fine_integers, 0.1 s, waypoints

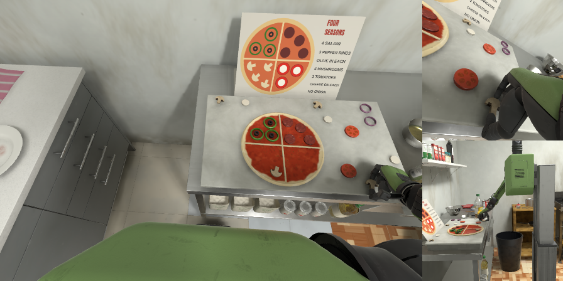R 333 -498 954, 0 0 -100, 95 -33 0, 19, tips 16 22 106, 17 68 107, 7 43 71, -10 40 63. Camera 114 4 1614, 47 3 -88, 7 -100 0
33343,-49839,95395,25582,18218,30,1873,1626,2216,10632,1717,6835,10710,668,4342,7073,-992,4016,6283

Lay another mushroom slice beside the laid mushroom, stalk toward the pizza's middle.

33314,-49875,95357,25535,18179,29,373,1670,2623,10531,1813,6365,10651,667,4345,6838,-993,4019,6050
